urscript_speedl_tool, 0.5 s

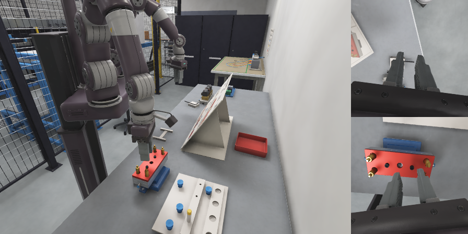R -92 373 457, 0 100 -1, -10 -1 -100, 30. L 19 308 1064, -1 100 0, -66 0 75, 24. Base. Camera 1353, 0 47 89, 100 0 0

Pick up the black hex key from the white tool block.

speedl(in_tool([0.010, -0.118, -0.043, 0.00, 0.00, -1.27]), a=5) # right
rq_move(174) # right
speedl(in_tool([-0.089, 0.012, 0.095, 0.00, 0.00, -1.43]), a=5) # left
rq_move(191) # left
set_base([0.000, 0.000, 0.000])
